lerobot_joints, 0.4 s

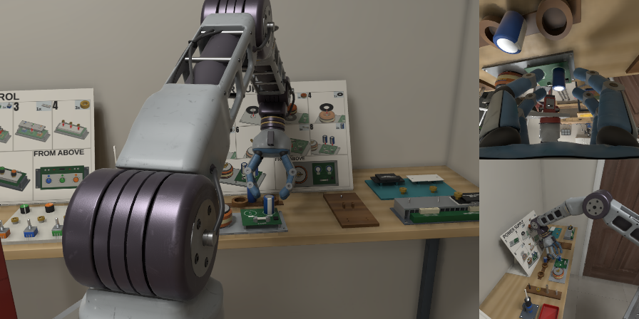R joints -16 59 64 -3 89 84, 864 153 62, -48 -20 -85, 39 -92 0, 45, tips 18 -31 146, 18 31 146, -18 30 146, -18 -31 147. Torso joints 380. Base. Camera -15 -300 476, 81 49 -32, 51 -86 -2
{"j1.pos": -16.4, "j2.pos": 58.8, "j3.pos": 63.8, "j4.pos": -3.3, "j5.pos": 88.8, "j6.pos": 84.4, "grip.pos": 36, "thumb_x.pos": 18.4, "thumb_y.pos": -30.8, "thumb_z.pos": 146.4, "index_x.pos": 18.4, "index_y.pos": 30.5, "index_z.pos": 146.5, "middle_x.pos": -18.4, "middle_y.pos": 30.4, "middle_z.pos": 146.4, "ring_x.pos": -18.4, "ring_y.pos": -30.5, "ring_z.pos": 146.7, "t1.pos": 380.0, "forward.pos": 0.0, "left.pos": 0.0, "turn_left.pos": 0.0}

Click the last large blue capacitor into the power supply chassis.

{"j1.pos": -17.7, "j2.pos": 44.3, "j3.pos": 84.1, "j4.pos": -4.8, "j5.pos": 60.9, "j6.pos": 86.6, "grip.pos": 36, "thumb_x.pos": 18.4, "thumb_y.pos": -31.1, "thumb_z.pos": 146.0, "index_x.pos": 18.4, "index_y.pos": 30.6, "index_z.pos": 146.0, "middle_x.pos": -18.4, "middle_y.pos": 30.7, "middle_z.pos": 146.3, "ring_x.pos": -18.4, "ring_y.pos": -30.8, "ring_z.pos": 146.6, "t1.pos": 380.0, "forward.pos": -0.2, "left.pos": -0.2, "turn_left.pos": 0.0}
